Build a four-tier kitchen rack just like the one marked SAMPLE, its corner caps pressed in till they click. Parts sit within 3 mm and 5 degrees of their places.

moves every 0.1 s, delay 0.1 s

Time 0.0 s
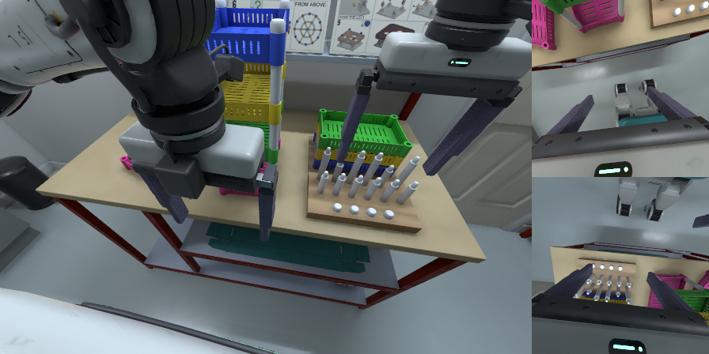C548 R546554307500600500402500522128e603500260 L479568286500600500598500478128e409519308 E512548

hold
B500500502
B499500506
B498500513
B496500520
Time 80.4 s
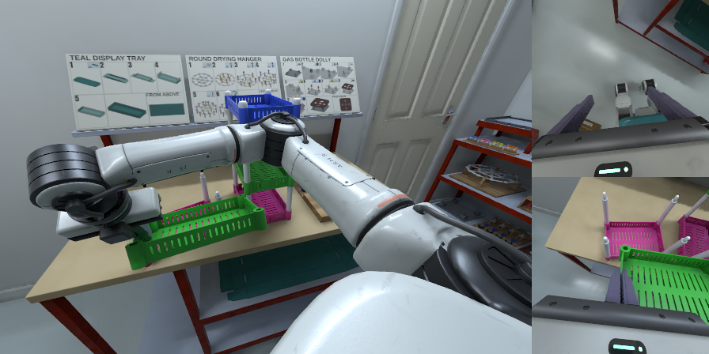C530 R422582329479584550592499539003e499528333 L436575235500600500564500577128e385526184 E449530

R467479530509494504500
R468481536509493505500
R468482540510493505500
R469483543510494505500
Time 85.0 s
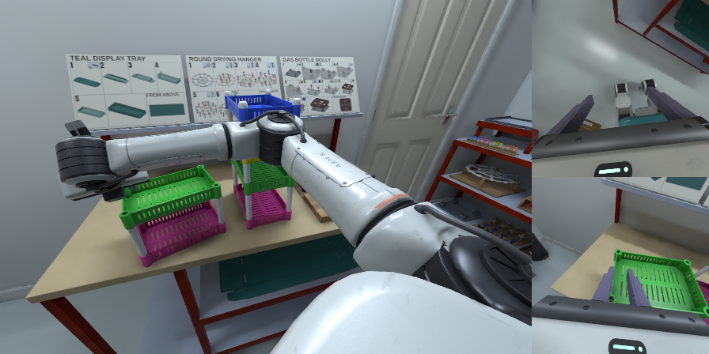C530 R409567355457563565583500556030e506527337 L436575235500600500564500577128e385527184 E449530

R552495500497500498500e544494515
R554501502497500498500
R554504504497501497500
R553506505496501497500
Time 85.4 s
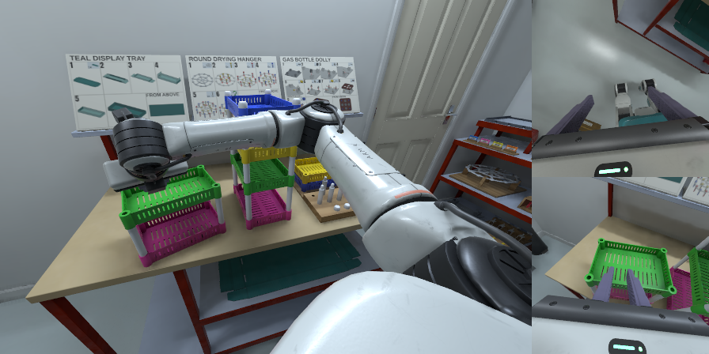C530 R432567356458566562583500556030e527526343 L436575235500600500564500577128e385527183 E449530

R552507506496501497500
R553509506497502497500
R553510506497503497500
R553511506497503498500
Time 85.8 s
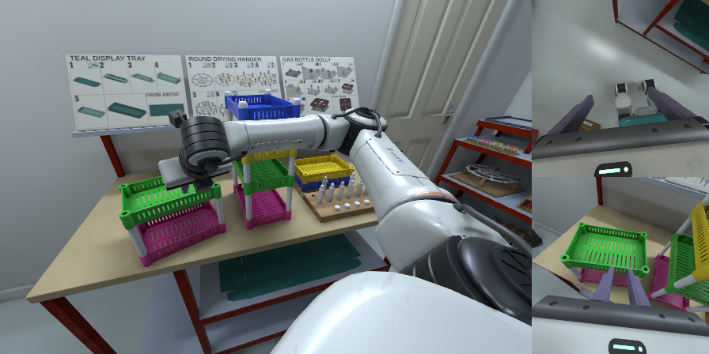C530 R453570358462570560584500554030e549530343 L436575235500600500564500577128e385526183 E449530

R553511507497503498500
R553512509497503498500
R553513511497503498500
R552513513497503498500
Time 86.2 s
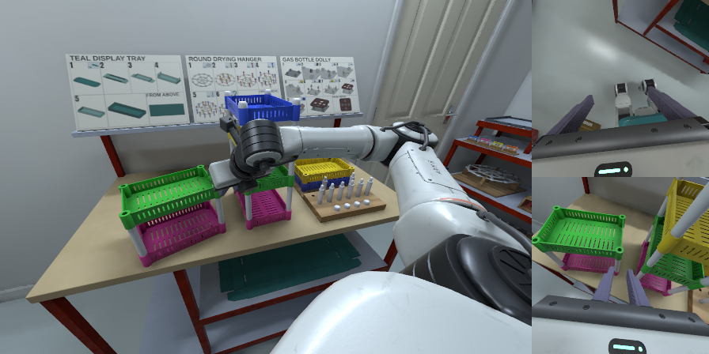C530 R479576362466573559586500550030e572536337 L436575235500600500564500577128e385526183 E449530

R551514514497502498500
R550515516498502498500
R549515517499503499500e539516464
R548516517499504499500e537515463
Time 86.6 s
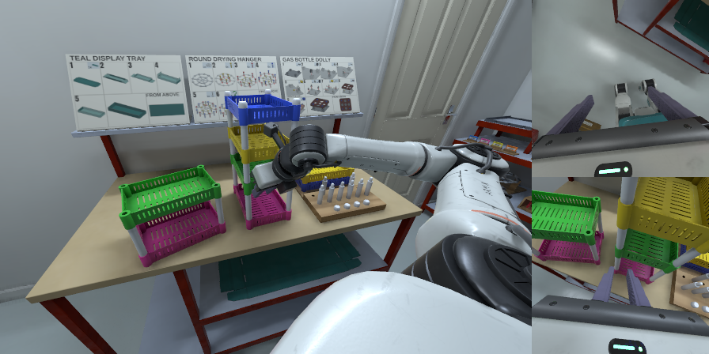C530 R498581368469575558588500548030e593543322 L436575235500600500564500577128e385526183 E449530

R548517517500504500500e531515461
R548517518500504500500e530513459
R547517520501504500500e523510462
R546518522501505500500e517507467
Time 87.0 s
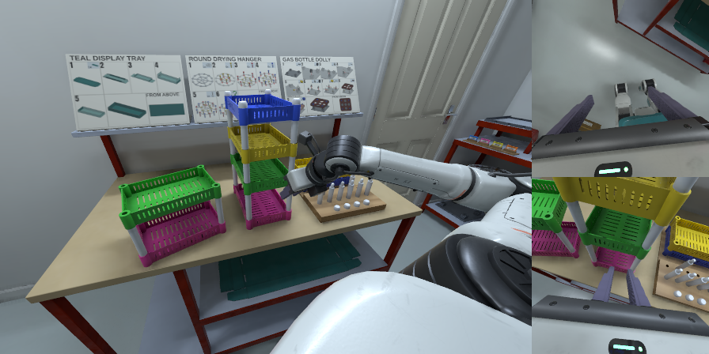C530 R519589376472575560591500543030e606549305 L436575235500600500564500577128e385527184 E449530

R544519523501505500500e514506471
R542519524502505501500e510504476
R541519528502506501500e507503483
R540519532502506501500e503503491
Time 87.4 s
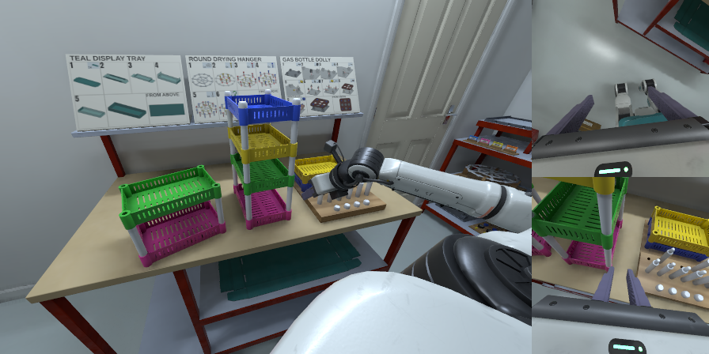C530 R538597387476574563594501535030e610551294 L436575235500600500564500577128e385526184 E449530

R537517533503506500500e502503495
R535515531503506500500e499502501
R526511525502505500500e499501503
R516509518501503500500e498501505
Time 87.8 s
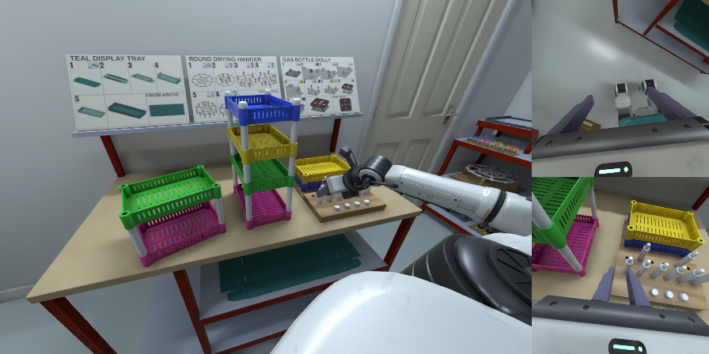C530 R553604400481571567596500528030e610551294 L436575235500600500564500577128e385526183 E449530

R507504510
R502501503
hold
hold
R496510510
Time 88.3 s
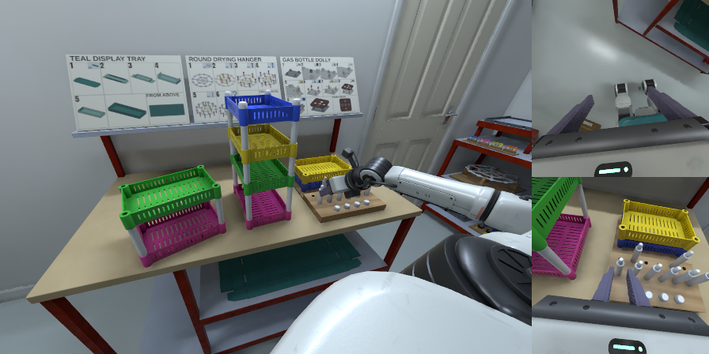C530 R555606402481571568596500527030e610552295 L436576235500600500564500577128e385527184 E449530

R493520520
R493523523
R495519518
R498510510
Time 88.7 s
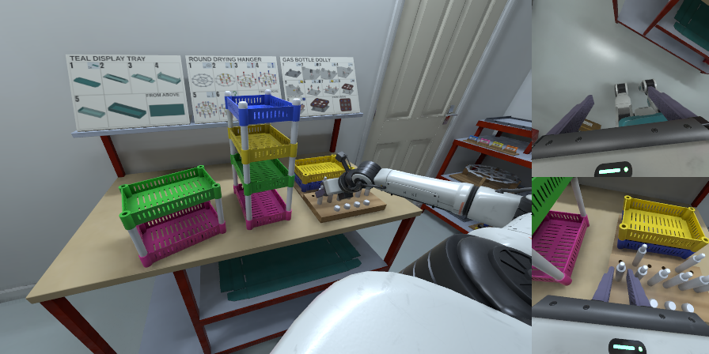C530 R552614411481571568596500527030e606551304 L436576235500600500564500577128e385527183 E449530

hold
hold
R500499500501501500470
hold
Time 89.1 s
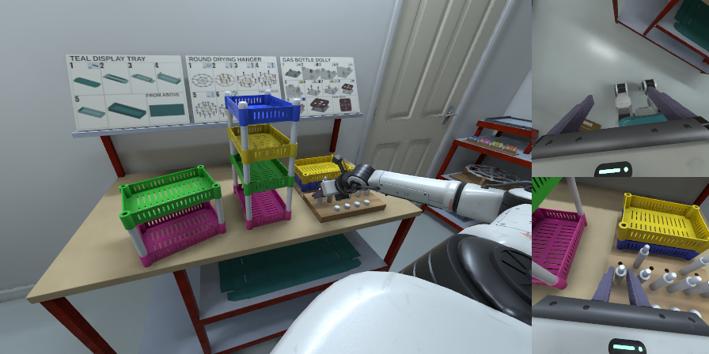C530 R552615412481571568596500526030e605551305 L436576235500600500564500577128e385527184 E449530

R500500500500500500500
hold
hold
hold
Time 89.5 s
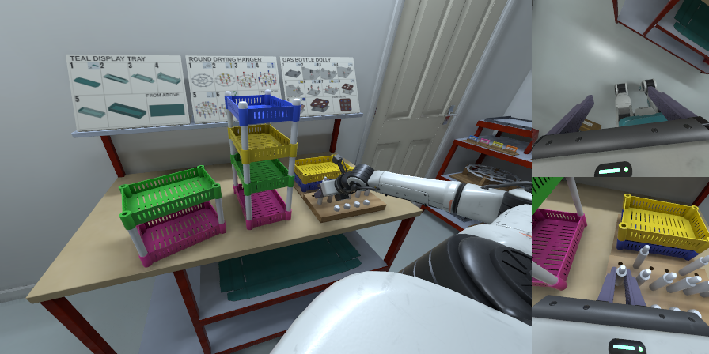C530 R552615412482571568597500526019e605551305 L436576235500600500564500577128e385527184 E449530

R500499500
R500493500
R500486500
R500480499e502502496
R499477499
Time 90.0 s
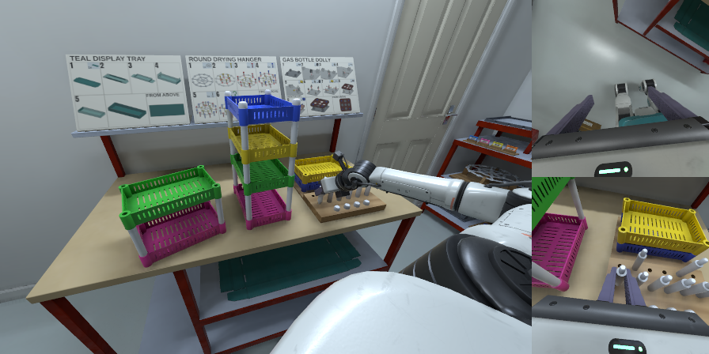C530 R552609412482571568597500526019e606551304 L436576235500600500564500577128e385527184 E449530

R499477500
R499480500
R499488500
hold
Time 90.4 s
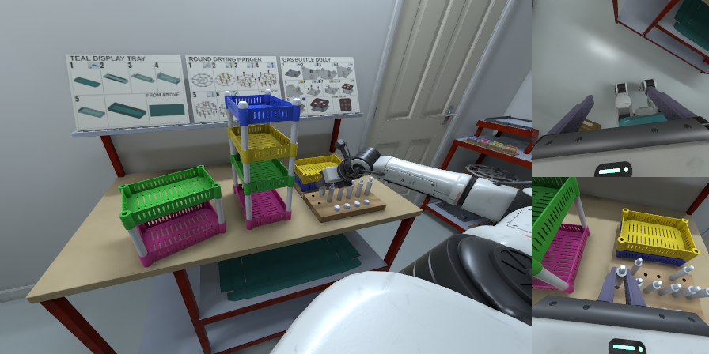C530 R552601411482571568597500526019e606550303 L436575235500600500564500577128e385526184 E449530

hold
hold
R496495490500498500500
R490490479499497500500
R485485468499496500500e507505484
